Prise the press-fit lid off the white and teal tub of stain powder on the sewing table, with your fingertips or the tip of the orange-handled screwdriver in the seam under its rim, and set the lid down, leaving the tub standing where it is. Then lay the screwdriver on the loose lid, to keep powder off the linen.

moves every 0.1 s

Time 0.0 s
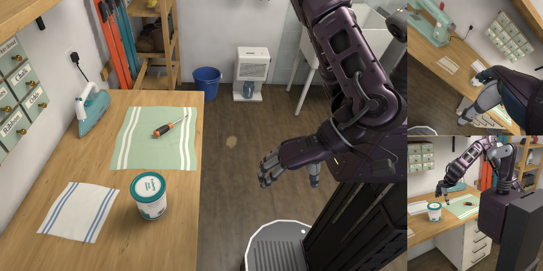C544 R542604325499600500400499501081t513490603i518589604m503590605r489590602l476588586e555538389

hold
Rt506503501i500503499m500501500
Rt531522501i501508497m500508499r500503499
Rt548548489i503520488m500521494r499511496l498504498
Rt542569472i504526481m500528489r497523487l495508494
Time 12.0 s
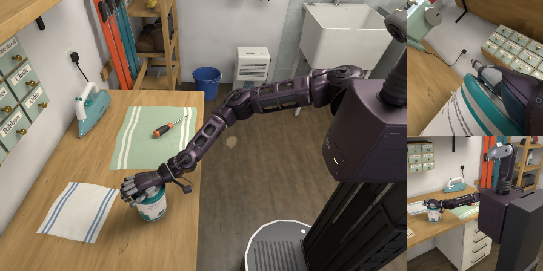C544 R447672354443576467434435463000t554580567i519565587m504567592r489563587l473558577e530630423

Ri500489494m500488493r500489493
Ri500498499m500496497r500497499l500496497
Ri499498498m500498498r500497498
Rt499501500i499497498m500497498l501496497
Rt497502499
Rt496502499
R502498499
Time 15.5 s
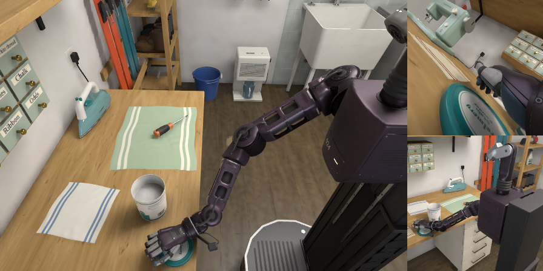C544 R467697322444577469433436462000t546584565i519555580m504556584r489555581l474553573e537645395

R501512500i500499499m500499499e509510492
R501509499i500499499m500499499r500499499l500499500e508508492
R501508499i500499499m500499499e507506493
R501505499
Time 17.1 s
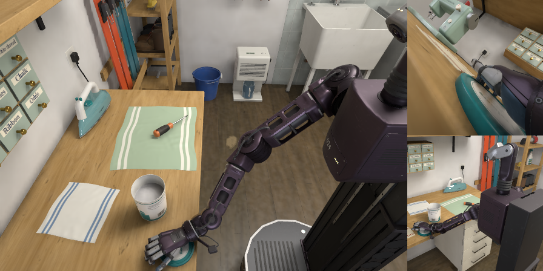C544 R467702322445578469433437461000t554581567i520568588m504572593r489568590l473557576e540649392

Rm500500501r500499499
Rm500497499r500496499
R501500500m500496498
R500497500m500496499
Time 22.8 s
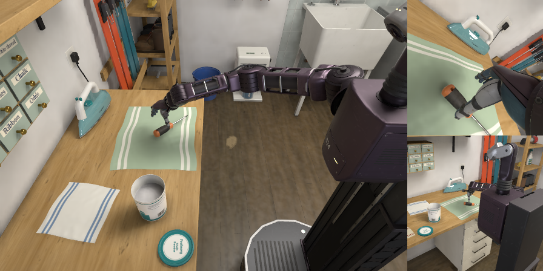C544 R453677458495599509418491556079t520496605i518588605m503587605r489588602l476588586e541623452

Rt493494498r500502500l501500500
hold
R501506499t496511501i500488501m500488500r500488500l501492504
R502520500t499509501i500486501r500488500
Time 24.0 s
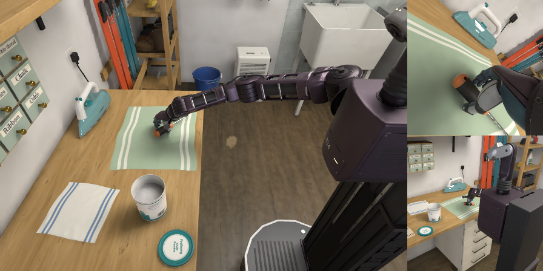C544 R453692459495599509418491556053t513508605i518573605m503574605r489576602l477578591e540630446

Ri500504500
Rt500504500i500494500m500495500r500496500l500494501
Rt500505500i500494500m500495500l500493501
Rt500505500i500495500m500495500r500495500l500494500
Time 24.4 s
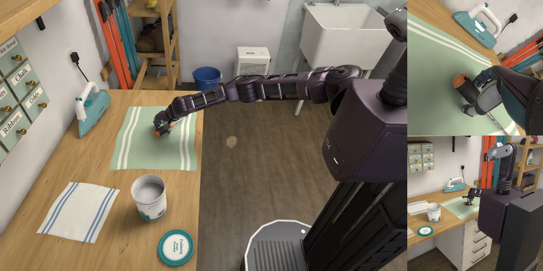C544 R453692459495599509418491556050t513508605i518570605m503571605r489573602l477571592e540630446

Rt500504500i500495500m500495500r500495500l500495500
Rt500504500i500495500m500495500r500495500l500495500
Rt500504500i500495500m500495500r500495500l500494500
Rt500504500i500495500m500495500r500495500l500495500
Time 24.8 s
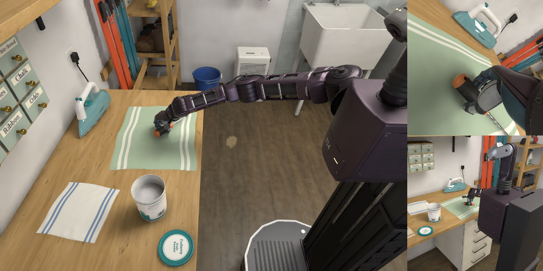C544 R453692459495599509418491556039t513513605i518564605m503565605r489566602l477564592e540630446

Rt500504500i500495500m500495500r500495500l500495500
Rt500504500i500495500m500495500r500495500l500495500
Rt500504500i500495500m500495500r500494500l500495500
Rt500504500i500495500m500495500r500494500l500495500
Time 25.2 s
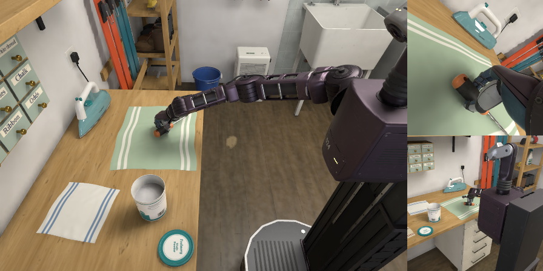C544 R453692459495599509418491556030t513516605i518559605m504559605r489560602l477558592e540630446

Rt500499500i500501500m500495500r500494500l500495500
Ri500501500m500495500r500494500l500495500
Rt500504499i500497499m500500499r500495500l500497500
Rt501513498i500493499m500499499
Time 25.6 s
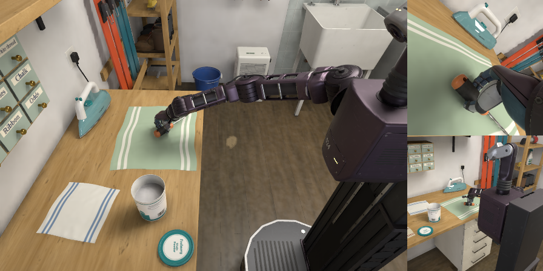C544 R453692459495599509418491556029t513516604i518558605m503557605r489553603l476553592e540630446

Rt501519496i500490498m500497499
Rt501520495i499490498m500496499r500496499
Ri499489497m500495498
R500496499i499488497r501495498
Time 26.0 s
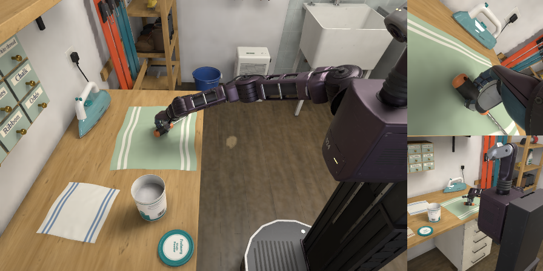C544 R453692459495599509418491556027t513518604i517558605m503556605r489553603l476553592e540630446

R501491499i500488497m500495498e500493505
R502484498
R503478497
R503472494
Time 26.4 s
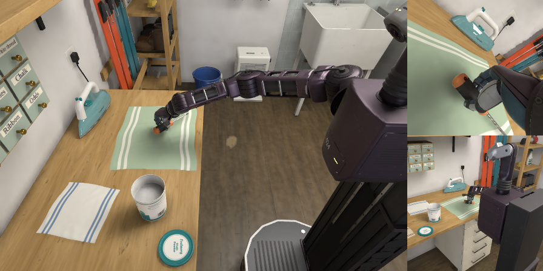C544 R454686458495599509418491556027t514518604i518558605m503556605r490552602l476553592e541627449

R503467491
R503472491
R502484495
Rt499519495r500497499
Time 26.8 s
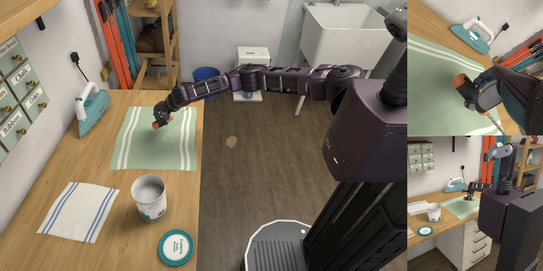C544 R454677456495599509418490556027t514518604i518558605m503556605r490552602l476553592e542623453

R501499499
hold
hold
R503489490501497500500
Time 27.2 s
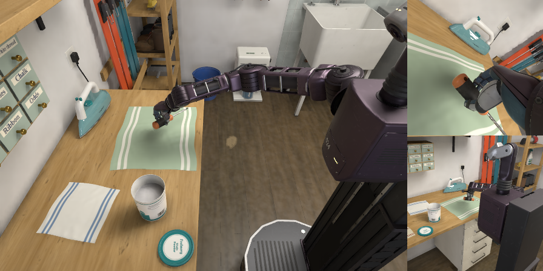C544 R455677456495599509418491556027t513518604i518558605m503556605r489553602l476553592e542623453

R506479479501494500500
R511470466501492500500
R515469457500492499500e504488509
R517468450500492499500e501487506
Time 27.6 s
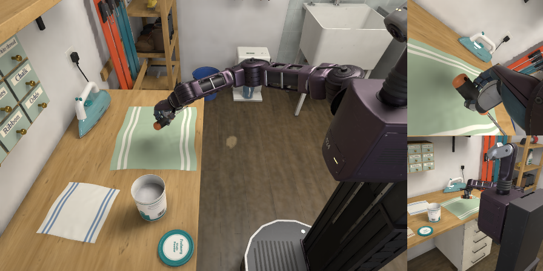C544 R459666442494599509412490547027t513518604i518558605m503556605r489553602l476553592e544619456

R517471447501492499500e496485501
R515476444501492500500e491480496
R514480441500492500500e485475490
R513483440500492499500e482473485
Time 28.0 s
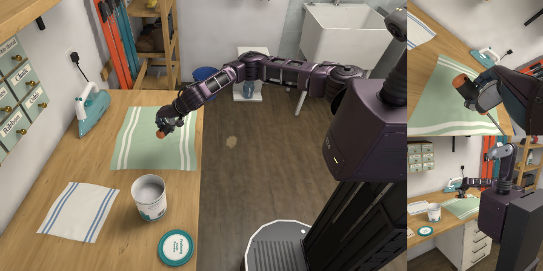C544 R464658423493599510408489539027t513518604i518558605m503556605r489553602l476553592e541612455

R513484440500492499500e480470481
R513486441500492499500e480467478
R514487440500492499500
R514488440501492499500
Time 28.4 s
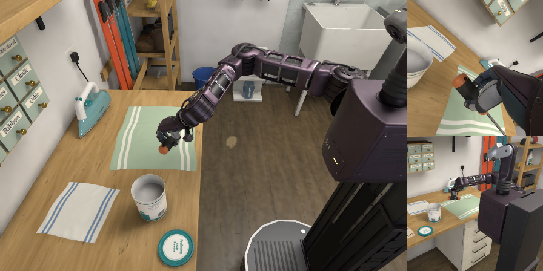C544 R471653397493599509404490527027t513518604i518558605m503556605r489553602l476553592e533601446

R513490441501492499500
R510493441501492500500e482452455
R509495440500492500500e484446446
R508495441501492500500e489456444
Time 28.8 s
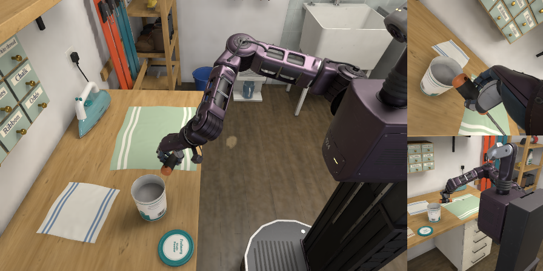C544 R475650374492599509402490516026t513518604i518557605m503556605r489553602l476553592e526587429

R509498439500492499500e492477447
R508501440500492500500e493492449
R508506439500492500500e494504452
R507514440501492500500e494518452
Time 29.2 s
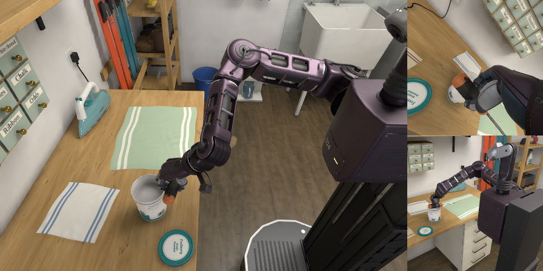C544 R478651354491599509401490507026t513518604i518557605m503556605r489553602l476553592e523582408

R505520442501492500500e495532457
R503529447500495500500m501496499e497548463
R502536454
R500543465
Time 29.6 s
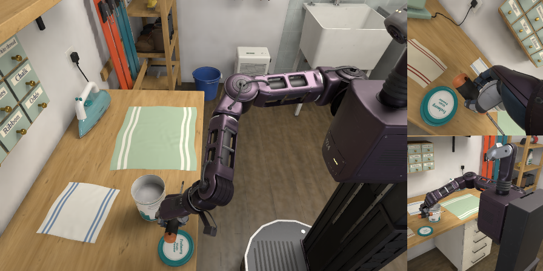C544 R479664330491599509400491500027t513518604i518557605m504556605r489553603l476553592e523598391

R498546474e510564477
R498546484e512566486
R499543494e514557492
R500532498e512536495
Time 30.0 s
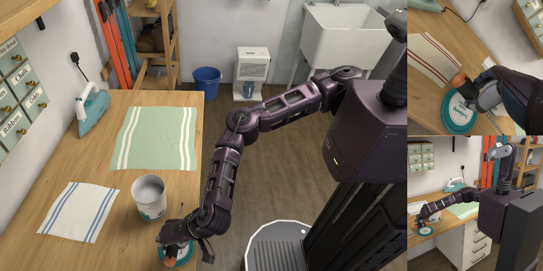C544 R479681324491599509400491500027t513518604i518557605m504556605r489553603l476553592e527620383

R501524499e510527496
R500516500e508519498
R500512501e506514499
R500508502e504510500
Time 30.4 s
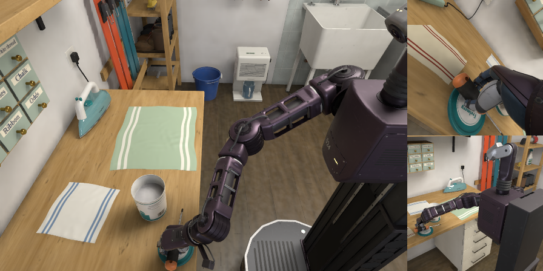C544 R479688324491599509400491500027t513518604i518557605m504557605r489553603l476553592e531628382

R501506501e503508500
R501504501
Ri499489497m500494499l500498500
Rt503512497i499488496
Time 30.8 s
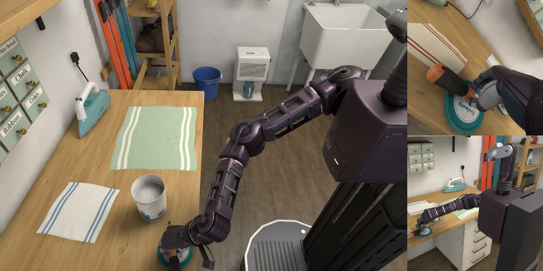C544 R479688324490599509400490500015t510526603i517555605m504552604r490550601l476552592e532630382

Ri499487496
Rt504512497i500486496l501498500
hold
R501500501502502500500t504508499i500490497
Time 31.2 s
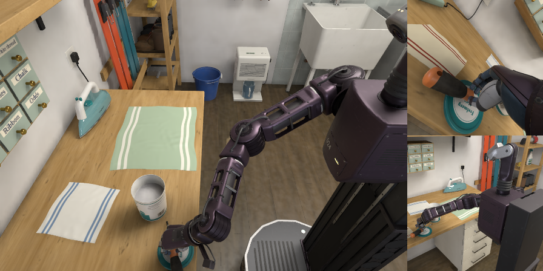C544 R479688324490599509401490500010t510528602i518551604m504550604r490550601l477550592e531630382

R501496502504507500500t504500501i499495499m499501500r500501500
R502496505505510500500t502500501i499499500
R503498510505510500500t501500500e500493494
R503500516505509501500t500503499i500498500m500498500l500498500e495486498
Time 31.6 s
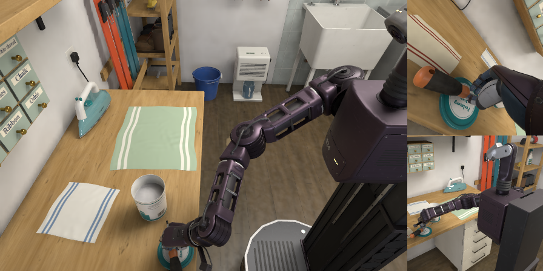C544 R479687327491598516401489511009t513529603i517549604m503551604r490550601l477549592e532629379

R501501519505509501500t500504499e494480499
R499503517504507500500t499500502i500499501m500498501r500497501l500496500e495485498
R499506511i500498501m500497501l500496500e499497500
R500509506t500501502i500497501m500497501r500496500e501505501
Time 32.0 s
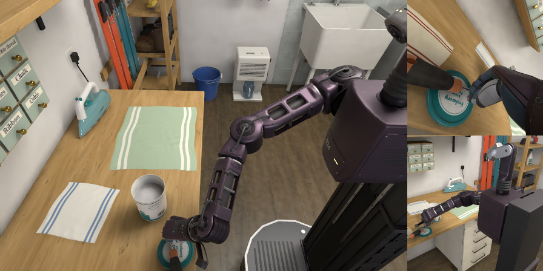C544 R479689333492597521402488518005t513530605i517547605m503548605r490548602l477545592e530624379

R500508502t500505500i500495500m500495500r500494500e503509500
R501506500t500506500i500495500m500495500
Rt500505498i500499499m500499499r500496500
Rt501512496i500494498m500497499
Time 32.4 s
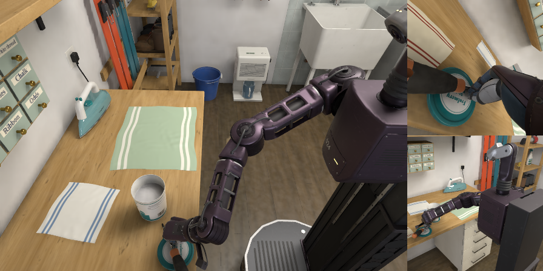C544 R479691334492597521402488518000t512534605i517543605m503543605r490543602l477544592e531626379

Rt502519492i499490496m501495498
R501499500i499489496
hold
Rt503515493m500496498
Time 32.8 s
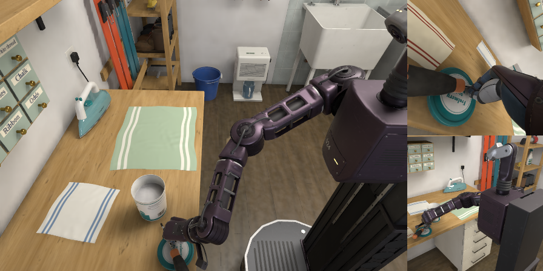C544 R479691333492597521402488518000t512538603i517543606m504542605r490542602l477544592e531626379

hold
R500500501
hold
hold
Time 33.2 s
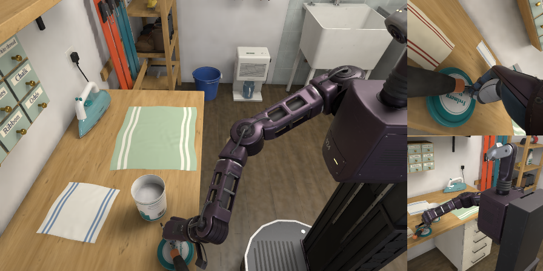C544 R478691334492597521402488518000t512539603i518543606m503542605r490542602l477544592e531626379

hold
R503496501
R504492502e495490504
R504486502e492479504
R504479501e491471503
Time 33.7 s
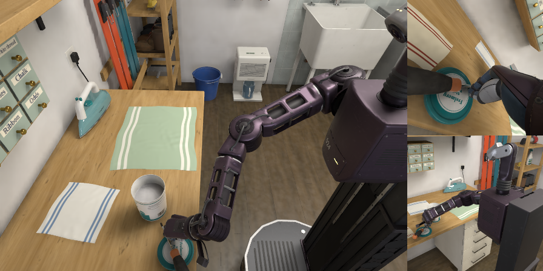C544 R479689334492597521402488518000t512539603i518543606m503542605r490542602l477544592e529622381

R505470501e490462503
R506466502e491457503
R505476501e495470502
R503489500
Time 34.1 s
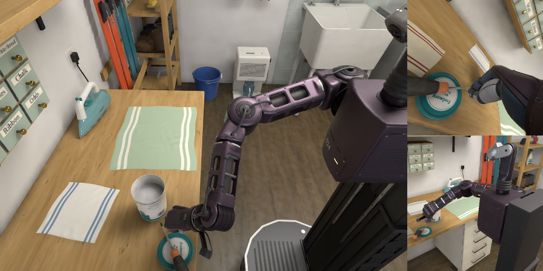C544 R481677335492597521402488518000t512539603i518543606m503542605r490542602l477544592e526608382

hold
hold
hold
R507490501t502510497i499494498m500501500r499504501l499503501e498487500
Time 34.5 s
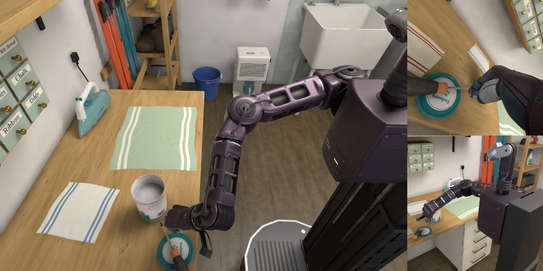C544 R481677335492597521402488518000t512539603i518543606m503542605r490542602l477544592e526608382

R513480503t501487504i501515503m499519504r499518504l496517502e497470501
R523469506t500462502i502537501m499540502r498536503l497534499
R530463509t500455500i501540499m500541500r500537500l500534495e502445504
R533465513t501464497i499527497m501527497r502525497l502522494e505445504
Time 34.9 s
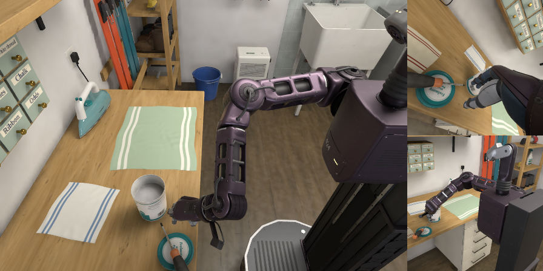C544 R489666337492598521402488518056t512508607i519575608m502577608r488575606l473575592e525593383

R531469515t501481496i499514496m501513497r502512497l502511495e507452505
R527477514r501508497l502507496e506466507
R522483512m500502499e506474505
R513491507r500503499l501502499
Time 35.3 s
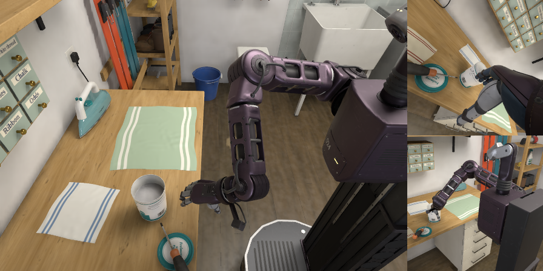C544 R499656343491597521402488518081t513490603i518589604m503590605r490589602l476587586e528577386

R506496503
hold
hold
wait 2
R501500499
